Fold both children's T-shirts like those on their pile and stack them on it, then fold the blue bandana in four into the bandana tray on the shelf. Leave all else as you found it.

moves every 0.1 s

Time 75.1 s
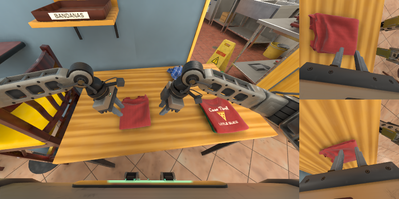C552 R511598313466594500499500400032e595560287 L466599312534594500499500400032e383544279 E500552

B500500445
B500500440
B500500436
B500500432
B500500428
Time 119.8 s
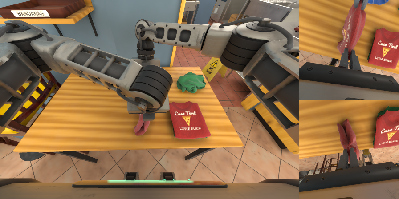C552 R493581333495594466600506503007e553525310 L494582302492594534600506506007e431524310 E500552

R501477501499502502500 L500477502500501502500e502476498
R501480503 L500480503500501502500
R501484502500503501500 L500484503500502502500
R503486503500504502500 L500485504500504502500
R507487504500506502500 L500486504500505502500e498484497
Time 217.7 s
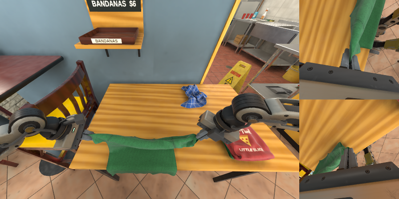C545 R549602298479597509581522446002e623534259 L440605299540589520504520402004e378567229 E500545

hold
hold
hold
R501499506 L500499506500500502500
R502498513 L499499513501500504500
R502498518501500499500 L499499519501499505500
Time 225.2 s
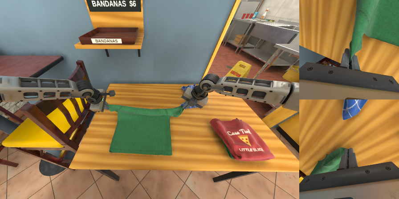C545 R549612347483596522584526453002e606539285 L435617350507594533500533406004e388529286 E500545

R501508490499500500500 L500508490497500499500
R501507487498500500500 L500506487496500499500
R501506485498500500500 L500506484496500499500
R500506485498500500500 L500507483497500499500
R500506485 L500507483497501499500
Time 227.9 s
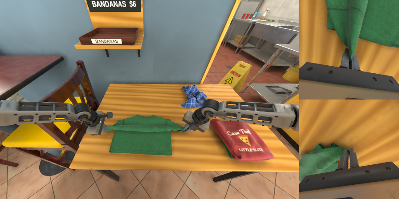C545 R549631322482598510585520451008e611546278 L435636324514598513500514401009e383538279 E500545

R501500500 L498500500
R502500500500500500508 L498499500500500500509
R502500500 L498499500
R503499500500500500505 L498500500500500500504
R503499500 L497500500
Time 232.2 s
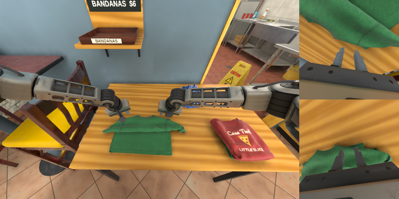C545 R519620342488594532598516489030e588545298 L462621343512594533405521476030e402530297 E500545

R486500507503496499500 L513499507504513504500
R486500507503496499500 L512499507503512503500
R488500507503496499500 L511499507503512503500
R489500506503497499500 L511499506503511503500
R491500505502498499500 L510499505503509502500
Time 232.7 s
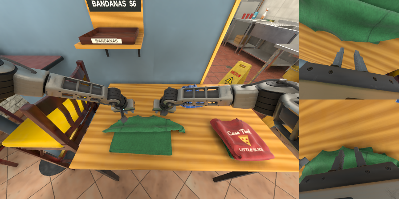C545 R512620346488592536599515497030e582546300 L468621347514592536401515499030e407529300 E500545

R492500504502498499500 L508499505502508501500
R496499503 L504499503501505501500
R498499501
hold
hold
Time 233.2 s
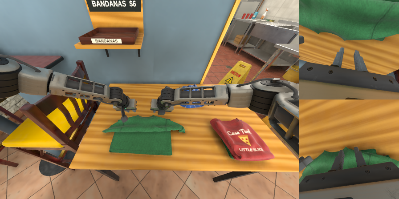C545 R510620347488592538599514499030e580546301 L470620348515592536401514507030e409529301 E500545

R501501500500501500500 L500501500500498500500
R502502501499503500503 L501502500500496500500
R502504501499505499500 L502503501500495501500
R501506501500506499495 L502506501500494501503
R502509501500506499500 L501509501499494501500
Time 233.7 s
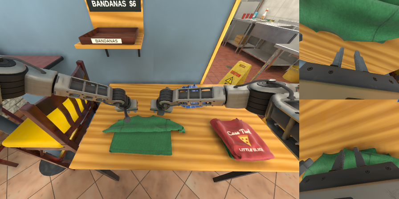C545 R511622347492592538599513491028e579547302 L471623349511592537401512499033e411530302 E500545

R502512501499507499500 L500512500499494500497
R501514500499507499500 L501514500499493500500
R501516500499506500500 L500517500499493501500
R501519500500504500500 L500519500500496501500
R501521500 L500521500e508511502
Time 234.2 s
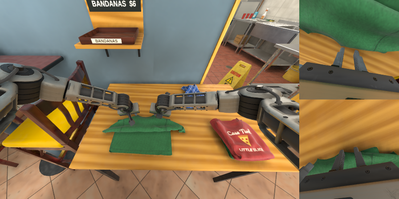C545 R511631347496593537597512481028e575552301 L471631349507593537401511489028e415536303 E500545

R500518500 L499518500
R501513500 L500512500
R501507500 L500507499
hold
hold
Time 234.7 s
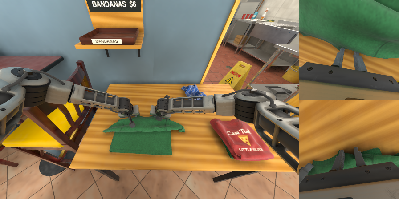C545 R511635348496592538597512481028e574555301 L471635349506592538401511489028e417539304 E500545

R500503499499500500493 L500503500499500500493
hold
R499502500499499501490 L503503500
R499502500
R499502500500500500509
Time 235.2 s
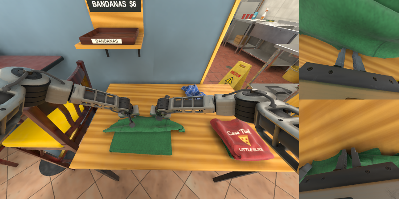C545 R512635348496593537598511481014e574555301 L470635349505593537401510488022e417539304 E500545

hold
L503503500500501498505
hold
R501502500500500500494 L501503500500500499490
L501503500500500499490
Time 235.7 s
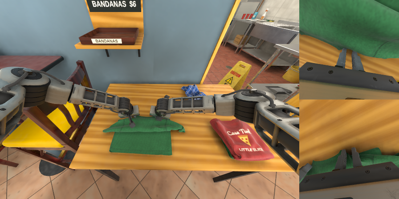C545 R511635348497593538598511481017e574555301 L471635349506593537401511489017e417539304 E500545

hold
hold
R500502500499500500496 L502503500500501499495
hold
hold
hold
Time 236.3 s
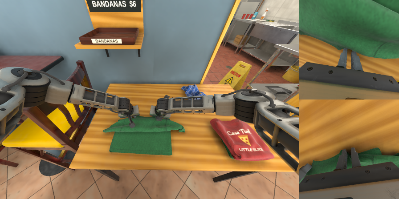C545 R511635348497593537598511481013e574555301 L471635349506593537401511489013e417539304 E500545

R500502500500500501496 L502502500499500499496
hold
hold
hold
R501502500500500499497 L501502501500500499497
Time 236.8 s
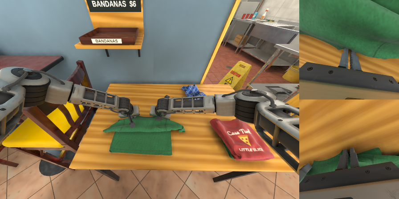C545 R511635348496593538598512481002e574555301 L471635349507593537401511489002e417539304 E500545

hold
R501502500499500500505 L500502500500500500505
R501502500499500500495 L499502500500500500495
hold
hold
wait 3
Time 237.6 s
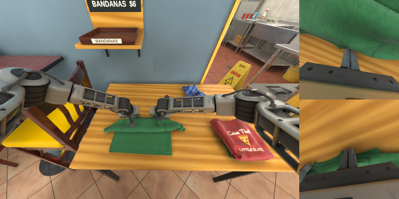C545 R511635348496593537598512482002e574555301 L471635349507593537401512489001e416540304 E500545

R500498504 L499499504
R500495508 L499495508
R500491512 L500491512
R499489513 L500488513
R499487514 L500487513
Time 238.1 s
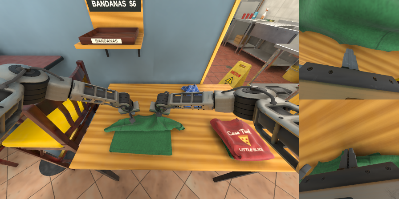C545 R511631353496593537598512482002e573553302 L471631354507593537401512489000e417538304 E500545

R500488514 L499488514
R500489513 L500490513
R499491511 L500492510
R499495506 L500495505
hold
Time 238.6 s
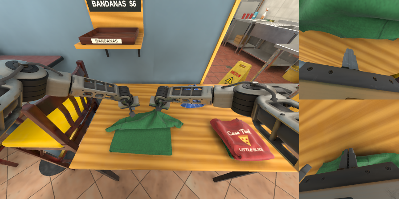C545 R511627358496593537598512481002e571550303 L471627359507593537401512489000e418535305 E500545

hold
hold
L500500493497500500514
L501501486494500500518
L501501482492499500500
L501502480490499499511
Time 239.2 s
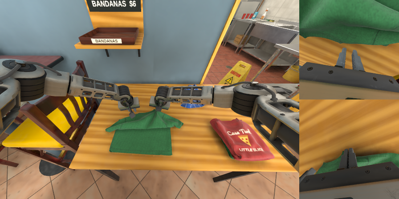C545 R511627358496593537598512481002e571550303 L471627353507596528401511487029e417535304 E500545

L501503482489499499500
L501505486489499499504
L501511492492499500500
L500517496495500500500
L500519498497500500500
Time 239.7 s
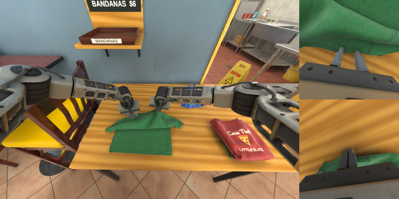C545 R511627358496593537598512481002e571550303 L471633347508599514402510484033e418538304 E500545

L501516499
L501509499
hold
hold
L500505499500500499492
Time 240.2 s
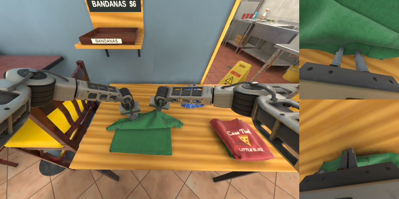C545 R511627358496593537598512481002e571551303 L472635348507599513402509484028e420540305 E500545

hold
hold
hold
L500505499500500500495
hold
hold
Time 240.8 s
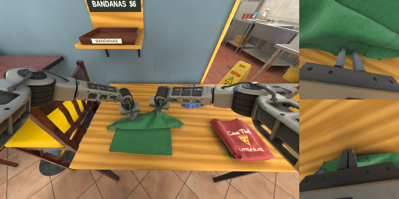C545 R511627358496593537598512481002e571551303 L471635348507599514402509484020e420540305 E500545

hold
L501504499500500499494
hold
L500504499
hold
L500504499500500500495
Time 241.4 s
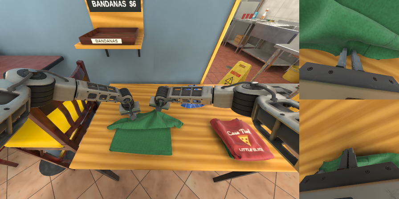C545 R511627358496593537598512481002e571551303 L472635348507599514402510484015e419540305 E500545

hold
hold
hold
L500504499499500499497
hold
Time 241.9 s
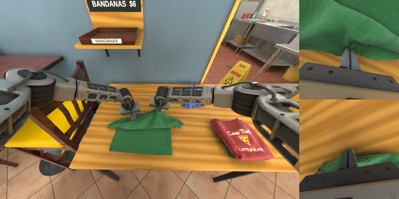C545 R511627358496593537598512481002e571551303 L472636348508599513402510484004e419541305 E500545

L500504499500500500504
hold
L499504499500500500495
hold
hold
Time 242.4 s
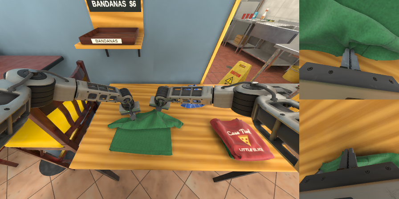C545 R511627358496593537598512481002e571551303 L472636348508599514402510484003e419541305 E500545

hold
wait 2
L500501502502500500500
L500499506504500500500
L501495510506500500500
L502491511507501501500
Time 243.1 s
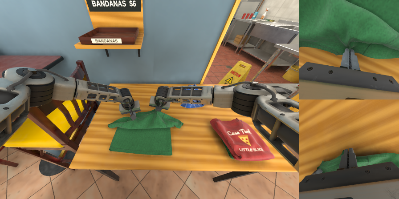C545 R511627358496593537598512481002e571550303 L472634350507598520402511485003e419540304 E500545

L502489511508501501500e502489502
L501489511508501500500
L501490511508501500500
L501491511508500501500
L501492509506500501500
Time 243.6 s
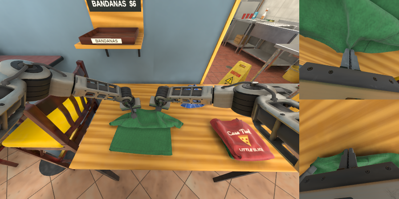C545 R511627358496593537598512481002e571550303 L473629356506594534401511488003e420535305 E500545

L501493508505501500500
R500500500
L500499502
hold
L500500500
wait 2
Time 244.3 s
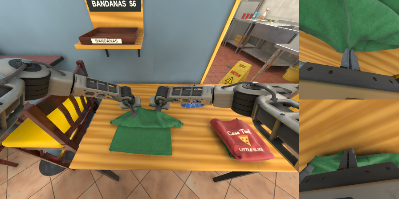C545 R511627358496593537598512481002e571550303 L473627358507593537401512489003e420535305 E500545

R500500503501500500500 L500500503501500500500
R500500507 L500500507
R500501510501500500500 L500500511502500500500
R501501513502499500500 L501500512502501499500
R501500514503499501500 L501500514502501499500
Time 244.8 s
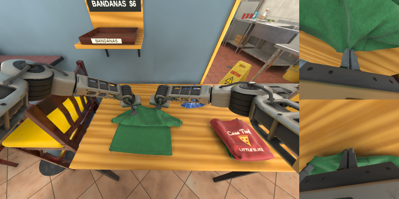C545 R511627363496592539598512483002e570551303 L473627363508592539401512490003e421535305 E500545

R500499515503499501500 L501500515503501499500
R500499516503499500500 L501500515
R500499517503499500500 L501500515503501500500
R500499516 L501499516503501499500
R500500515502500501500 L500499516503501499500
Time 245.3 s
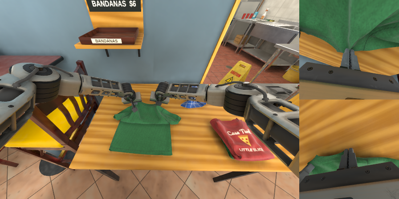C545 R511627371494590543598514484002e566551304 L473627371509590543401514492003e424538306 E500545

R500500514503499501500 L500499515
R500500514 L500500513502501500500
R500499512502499500500 L500500511502501499500
R500499509 L500499509502500499500
R500499505501500500500
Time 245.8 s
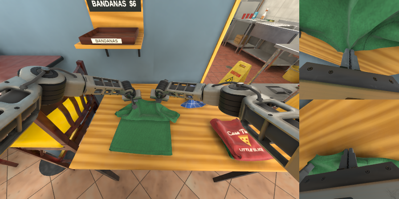C545 R511627377493588546598514486002e563552304 L474627377510588546401515494003e426540306 E500545

R500500502 L501499502
hold
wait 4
R500499500
Re502500501 Le499499501
Re504503502 L500499500e497501501
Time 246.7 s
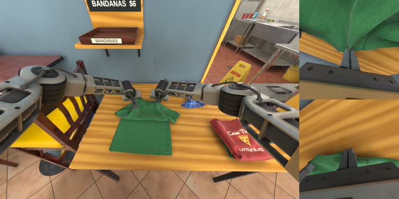C545 R511626378493588547598515486002e563551305 L474626377510588546401515494003e427539306 E500545

Re505506502 L500499500e495503500
Re506507501 Le495505500
Re506507501 Le495506500
Re506508502 Le494507499
Re506509501 Le494507499
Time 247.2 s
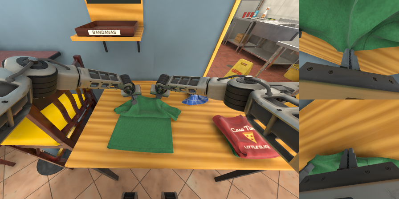C545 R511617378493588547598515486002e565546305 L474617377510588546401515494003e424533306 E500545

Re505509501 Le495507499
Re504508501 Le496507499
Re504508501 Le496507499
L500501500
R500501500e502505500 Le498504499
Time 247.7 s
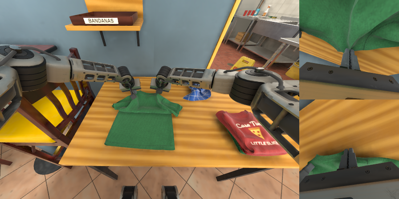C545 R511608377493588547598515486002e568541306 L474608377510588546401515493003e422527306 E500545

hold
hold
hold
R500500500
hold
hold
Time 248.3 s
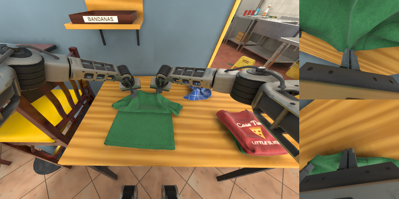C545 R511607377493588546598515486002e568541306 L474607377510588546401515494003e422527306 E500545

R500500505501500500500 L499500504501501500500
R499500509503499500500 L498500509502501500500
R499500512503499500500 L498501512503500500500
R500500513503500499500 L498501513504500501500
R499501514504500499500 L498500514504501501500
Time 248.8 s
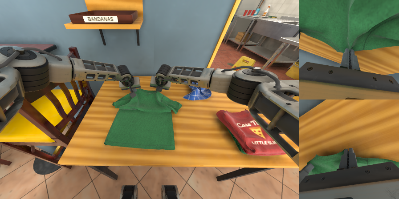C545 R511606382494586550598515487002e565541306 L473607382510586550401514495003e423528306 E500545

R499501515505499500500 L498500515504501500500
R499501516505499500500 L498501516505501500500
R499501516505499499500 L498502516505501501500
R498502515504499499500 L498502515505501501500
R499502514504499499500 L498501515505501500500
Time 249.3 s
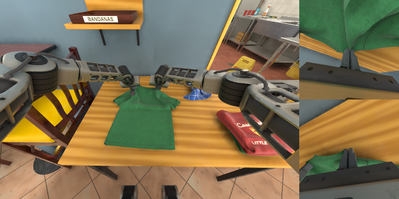C545 R510607391494582557598514490002e559543307 L472607390510582556401514498003e426532307 E500545

R499502514504499499500 L498502514504501500500
R499503513504499499500 L499503513503501501500
R499505512503499500500 L500504512503501501500
R500505511503499500500 L499505512503501500500
R499504509503499499500 L500504511503501500500
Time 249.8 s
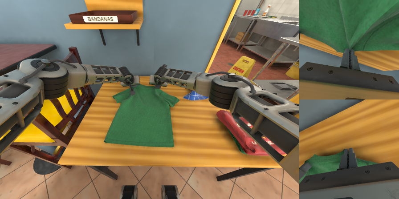C545 R510609398494578562599514492002e553546307 L471609397510578561401513500003e430536307 E500545

R499505508503500499500 L500504509503501500500
R500505507503500499500 L500504507503500501500
R500504505 L500504505
R500502503501499500500 L500502503501500500500
hold
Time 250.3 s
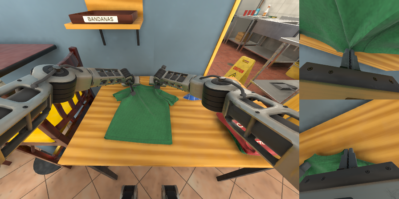C545 R510611401494576565599513494002e548548306 L471611401510576564401512501003e434540308 E500545

hold
hold
hold
R500502500500500500514 L499502500500500500514
R501504501500500500518 L499504500500500500517
R502504501 L499505500
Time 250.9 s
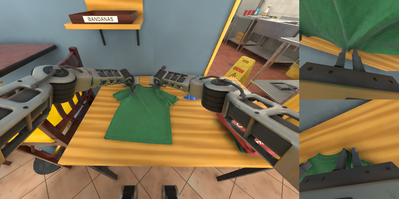C545 R510612401494576565599513494020e548549306 L471612401510576564401512501020e434540307 E500545

R502502500500500500509 L498504500500501500509
R503501500 L497502500
R504500500500500500505 L496501500500500500505
R505500500 L496500500
R505498500 L496498499
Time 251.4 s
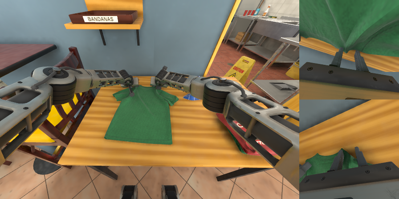C545 R512613401494576565599513494034e550549306 L469613401511576564401512502034e433541307 E500545

R505495499 L495495499
R506491498 L494492498
R507487497 L494488497
R508484497 L493484496
R508482496 L492482495
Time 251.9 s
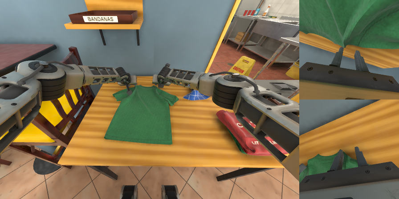C545 R515607400494576565599513494034e557545307 L466608399511576564401512502034e427536307 E500545

R508482495 L491481495
R505489496 L494488497
L498496499
hold
hold
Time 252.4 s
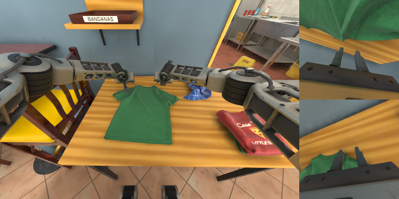C545 R517602398494576565599513494034e562542307 L464602398511576564401512502034e423532306 E500545

R505498492497500500500 L500498488497500501500
R511496484495500499500 L500496475494501502500
R518493478493500499500 L499493466493501502500
R521492474492499499500 L499493461491501502500
R523491471491499499500 L499492457489502503500
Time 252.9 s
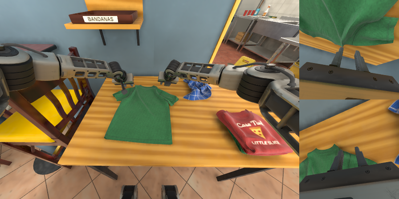C545 R524600389495582557599511493034e573538305 L463600385509582556400509502034e416525304 E500545

R523492469490500499500 L499490454488502503500e483477490
R525492467489500498500 L498489450488502503500
R526492465489499498500 L498489448487502503500
R526491465489499499500 L498489448487502503500
R526491465488499499500 L499488450487502503500
